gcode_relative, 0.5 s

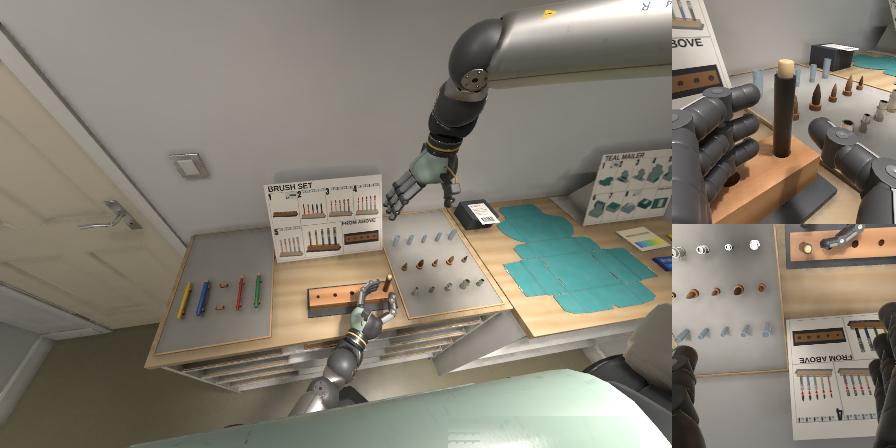R 494 -268 377, 0 0 -100, 0 100 0, 126, tips 0 -75 145, 23 74 147, 0 74 147, -23 74 147. L 412 -197 96, 75 -66 0, -66 -75 -3, 36, tips 0 27 145, 23 -26 147, 0 -26 146, -23 -26 147. Base. Head -8 48. Camera 131 -13 750, 66 -9 -75, -14 -99 0

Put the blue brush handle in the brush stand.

T2 G91 G1 X0.0 Y1.1 Z1.2 A0.0 B0.0 C0.0 S35.6
